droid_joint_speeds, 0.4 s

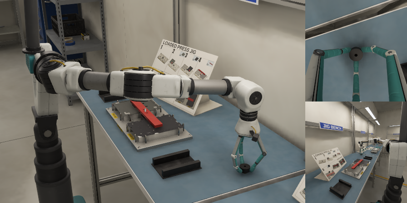R joints 109 59 -118 59 104 -80 -137, 613 -642 867, 0 0 -100, -68 73 0, 32, tips 0 -23 199, 19 11 199, -19 11 199. Torso joints 291. Base. Camera -158 -1678 1693, 34 85 -40, 92 -39 -3

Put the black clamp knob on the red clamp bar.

[0.23, 0.03, 0.10, 0.07, -0.07, -0.29, -0.18, 0.90, 0.000, 0.000, 0.000, 0.000, 0.000, 0.000, 0.000, 0.000, 0.000, 0.000, 0.000, 0.000, 0.000]
